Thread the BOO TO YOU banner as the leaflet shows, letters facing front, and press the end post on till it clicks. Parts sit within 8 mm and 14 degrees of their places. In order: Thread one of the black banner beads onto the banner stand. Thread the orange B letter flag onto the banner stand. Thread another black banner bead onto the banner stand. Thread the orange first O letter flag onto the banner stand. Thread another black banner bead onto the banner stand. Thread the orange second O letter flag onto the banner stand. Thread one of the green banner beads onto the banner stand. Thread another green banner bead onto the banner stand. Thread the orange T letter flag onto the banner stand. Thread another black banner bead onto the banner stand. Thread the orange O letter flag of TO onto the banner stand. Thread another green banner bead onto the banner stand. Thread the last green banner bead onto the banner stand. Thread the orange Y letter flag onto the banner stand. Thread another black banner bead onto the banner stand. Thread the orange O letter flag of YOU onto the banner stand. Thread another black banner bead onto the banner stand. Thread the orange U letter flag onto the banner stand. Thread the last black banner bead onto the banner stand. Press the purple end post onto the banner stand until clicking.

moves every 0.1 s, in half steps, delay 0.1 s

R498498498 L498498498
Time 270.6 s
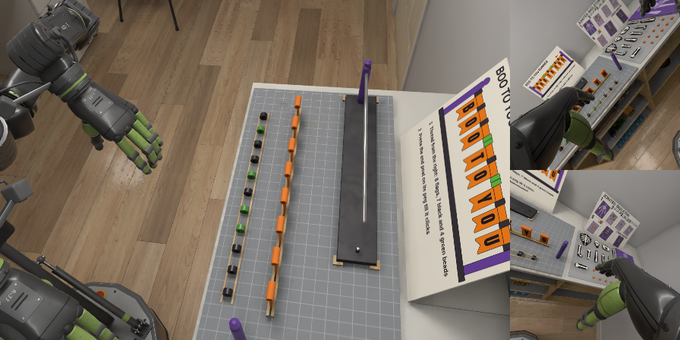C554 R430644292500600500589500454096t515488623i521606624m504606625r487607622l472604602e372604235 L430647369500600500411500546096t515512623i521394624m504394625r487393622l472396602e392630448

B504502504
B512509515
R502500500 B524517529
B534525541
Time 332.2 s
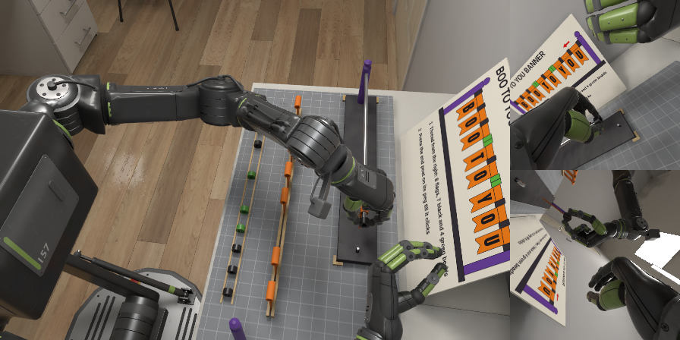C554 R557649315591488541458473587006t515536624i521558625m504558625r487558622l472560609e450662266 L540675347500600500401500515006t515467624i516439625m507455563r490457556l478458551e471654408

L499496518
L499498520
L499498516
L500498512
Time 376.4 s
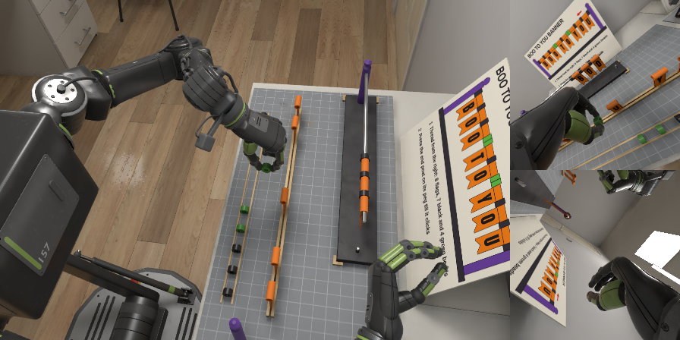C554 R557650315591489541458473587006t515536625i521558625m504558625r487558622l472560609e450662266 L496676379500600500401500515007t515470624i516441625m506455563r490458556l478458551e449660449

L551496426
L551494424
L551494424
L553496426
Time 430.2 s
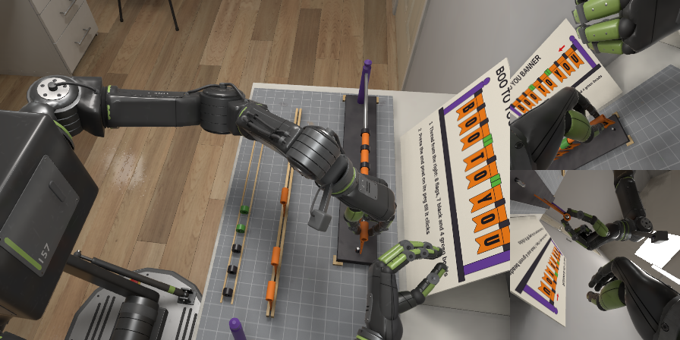C554 R557649315591488541458473587006t515536624i521558625m504558625r487558622l472560609e450662266 L540675342500600500401500515003t515467624i516443625m507455563r490457556l479458551e472655403

L498498508
L498498506
L500498508
L500498510
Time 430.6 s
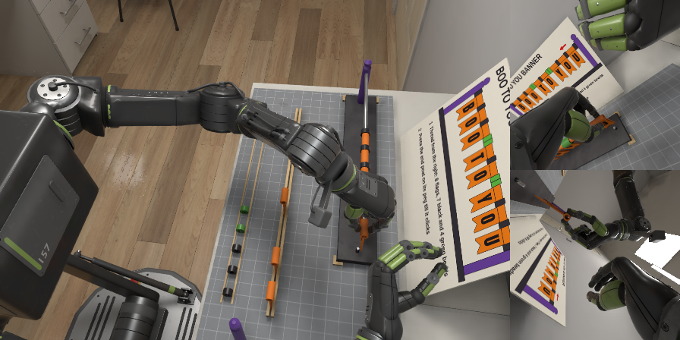C554 R557649315591488541458473587006t515536624i521558625m504558625r487558622l472560609e450662266 L540675344500600500401500515003t516467624i516443625m507455563r490457556l479458551e472655404

L499498514
L499498520
L501498524
L503498528
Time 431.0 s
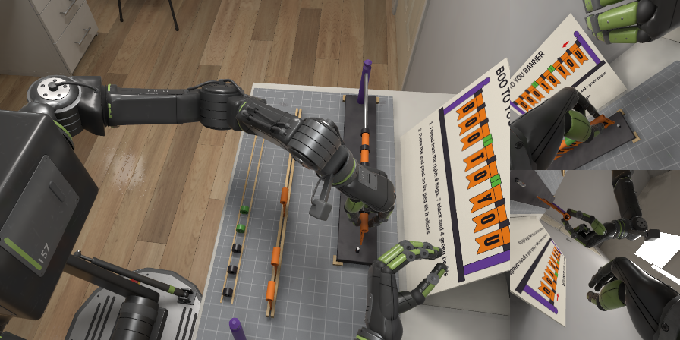C554 R557649315591488541458473587006t515536624i521558625m504558625r487558622l472560609e450662266 L540675348500600500401500515003t516467624i516443625m507455563r490457556l479458551e471656407

L503498530t500490497i502510497
L501496526
L499496520i501509497
L499498514i501510497e500494512
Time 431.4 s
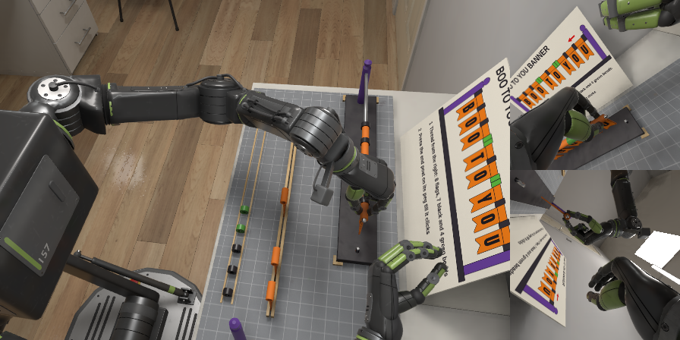C554 R557649315591488541458473587006t515536624i521558625m504558625r487558622l472560609e450662266 L541675354500600500401500515000t516464624i517447625m507455563r490457556l478458550e470656411

L500498510t501491497
L500496508
L500498506
hold
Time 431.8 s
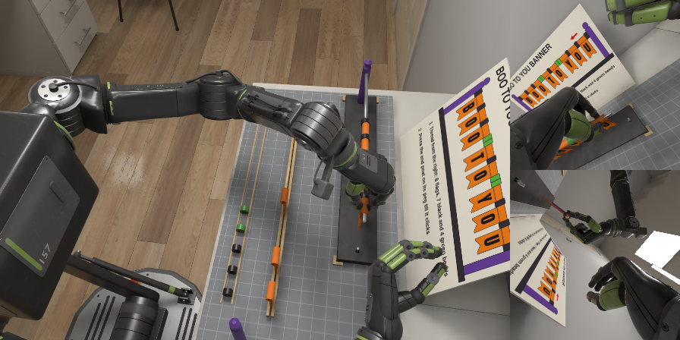C554 R557649315591488541458473587006t515536624i521558625m504558625r487558622l472560609e450662266 L542675356500600500401500515000t515464624i516447625m507455563r490457556l479458550e470655413

hold
hold
Lt500495498i501505498
Lt500501500i500501500
Lt500502500i500498500
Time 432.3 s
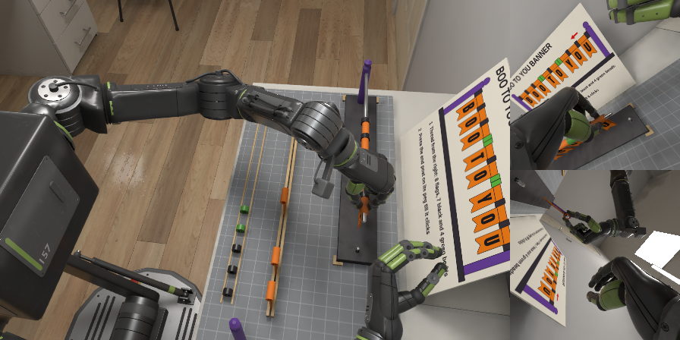C554 R557649315591488541458473587006t515536624i521558625m504558625r487558622l472560609e450662266 L542675356500600500401500515000t515465624i516447625m507455563r490457556l479458550e470655413

Lt500504500i499496500
Lt500510500i499486500m500501503r500501502l500501502
Lt500511500i499485500m500501505r500501505l500502504
Lt500506500m500501503r500501505l500501505
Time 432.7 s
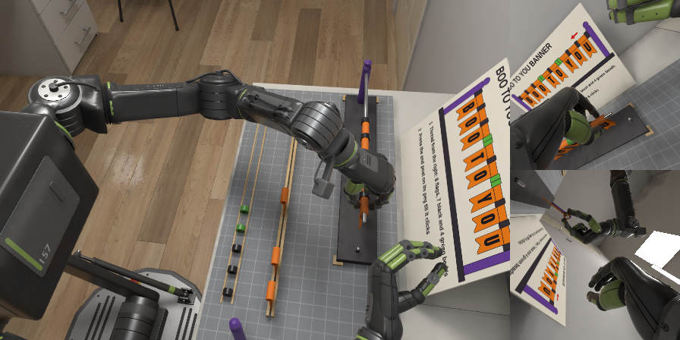C554 R557649315591488541458473587006t515536624i521558625m504558625r487558622l472560609e450662266 L542676356500600500401500515011t515472624i516438625m507455565r490458557l479459552e470655413

Li500496500m500502505r500501506l500501505
Lm500501504r500501505l500501504
Lm500500506r500501504l500501503
L498494500m500500502l500501502
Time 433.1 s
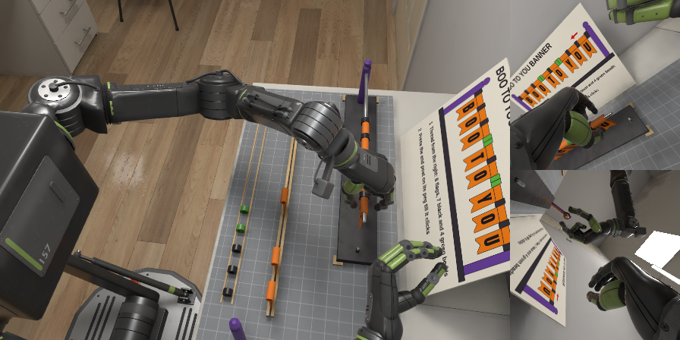C554 R557649315591488541458473587006t515536624i521558625m504558625r487558622l472560609e450662266 L542676356500600500401500515018t515476624i515430625m507457571r490459564l479460558e470655413

L498488500m500500502
L498480500m499499501
L496470500
L490462502
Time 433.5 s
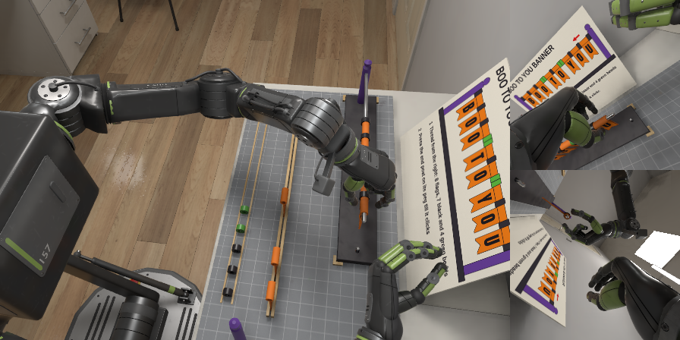C554 R557649315591488541458473587006t515536625i521558625m504558625r487558622l472560609e450662266 L542673356500600500401500515018t515476624i516430625m506457573r490460566l479461559e470654413

L482458503m500500501
L466468509
L443486514
L427502519
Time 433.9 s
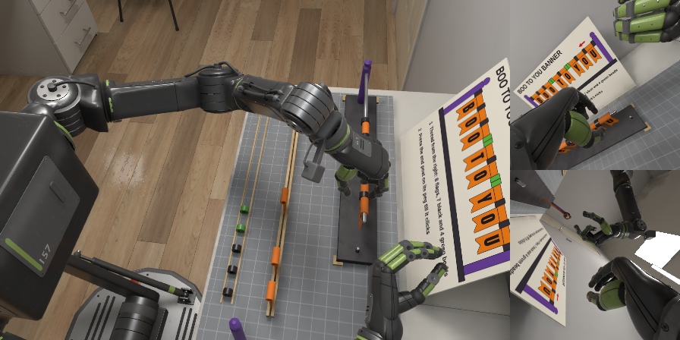C554 R557649315591488541458473587006t515536624i521558625m504558625r487558622l472560609e450662266 L537666358500600500401500515018t515476624i516430625m506457574r490460566l479461559e470652415

L417510521
L409512521
L405512520
L405510520e472514547
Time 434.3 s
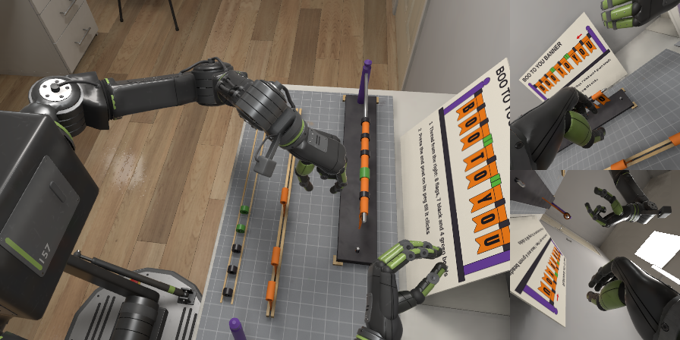C554 R557649315591489541458473587006t515536624i521558625m504558625r487558622l472560609e450662266 L518668362501600500401501515018t515476624i516430625m506457574r490460566l479461559e466657425

L407510523
L411510523e472492551
L411512521e470474557
L411518521e468476553
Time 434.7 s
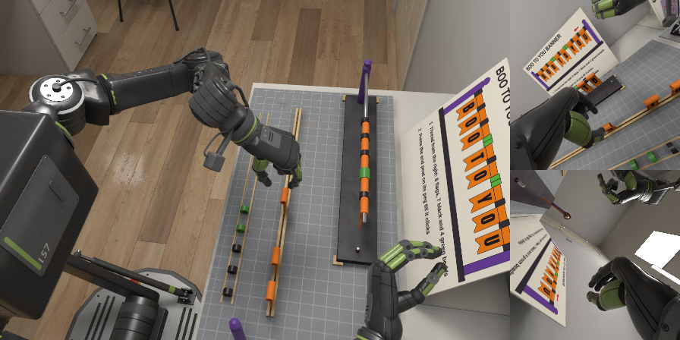C554 R557650315591489541458473587006t515536625i521558625m504558625r487558622l472560609e450662266 L499671368501600500401501515018t515476624i516430625m506457574r490460566l479461559e459658436

L415532521
L429552515
L452568508
L474574503
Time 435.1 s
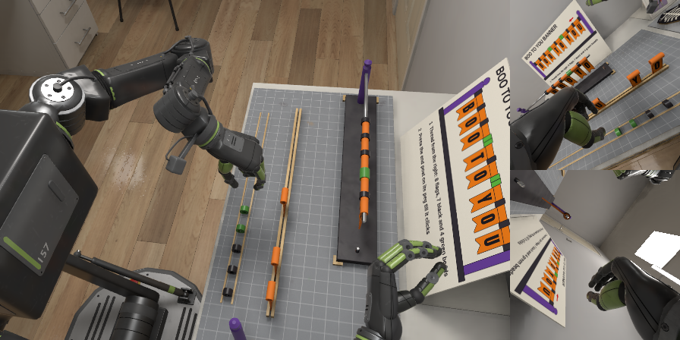C554 R557649315591488541458473587006t515536624i521558625m504558625r487558622l472560609e450662266 L482680372501600500401501515018t515476624i516430625m506457574r490460566l479461559e452658447

L488568500
L496560496
L498552496
L498542498
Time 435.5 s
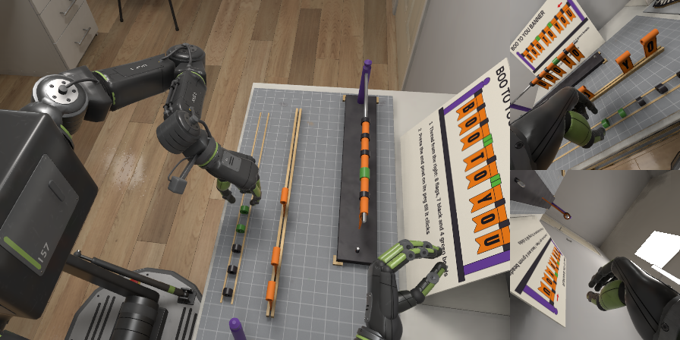C554 R557649315591489541458473587006t515536624i521558625m504558625r487558622l472560609e450662266 L480695372500600500401500515018t515476624i516430625m506457574r490460566l479461559e446664450

L498532500
L498522500
L498512500
hold
